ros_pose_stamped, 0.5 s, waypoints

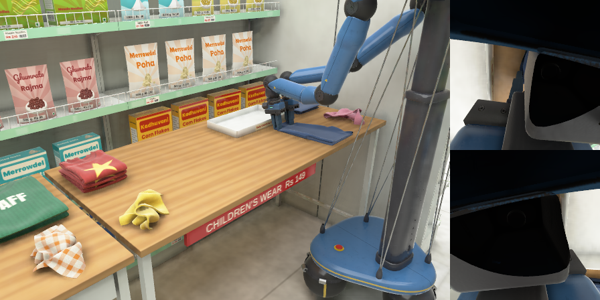R 476 142 817, -20 3 -98, 97 17 -19, 11. L 465 236 816, -18 -8 -98, -97 -16 19, 13. Base. Camera -835 1452 1454, 76 -52 -40, -57 -82 -1
right_pose: {position: {x: 0.4760, y: 0.1422, z: 0.8166}, orientation: {x: -0.644, y: -0.759, z: 0.053, w: 0.084}}
right_gripper: {position: 0.0111}
left_pose: {position: {x: 0.4651, y: 0.2363, z: 0.8159}, orientation: {x: 0.761, y: -0.641, z: -0.044, w: 0.091}}
left_gripper: {position: 0.0128}
base: {forward: 0.0000, left: 0.0000, turn_left: 0.000}

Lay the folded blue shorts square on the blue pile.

right_pose: {position: {x: 0.4715, y: 0.1407, z: 0.8124}, orientation: {x: -0.644, y: -0.759, z: 0.057, w: 0.081}}
right_gripper: {position: 0.0071}
left_pose: {position: {x: 0.4613, y: 0.2355, z: 0.8138}, orientation: {x: 0.761, y: -0.641, z: -0.045, w: 0.091}}
left_gripper: {position: 0.0075}
base: {forward: -0.0001, left: 0.0001, turn_left: 0.000}
